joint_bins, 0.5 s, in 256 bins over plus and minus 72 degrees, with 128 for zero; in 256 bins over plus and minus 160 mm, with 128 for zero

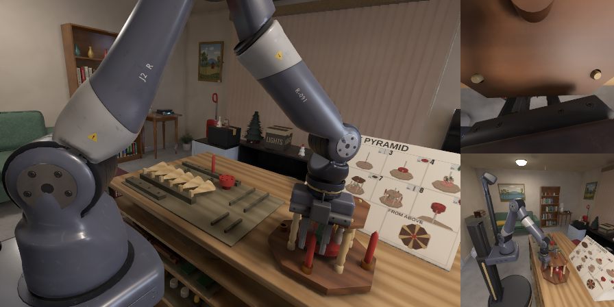R joints 41 39 94 -1 48 -56, 387 -284 976, 0 -1 -100, 28 -96 0, 29. Torso joints 589. Base. Camera -52 -377 1287, 77 57 -30, 61 -79 7

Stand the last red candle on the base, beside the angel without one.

128 123 127 128 135 128 67 128 128 128 128
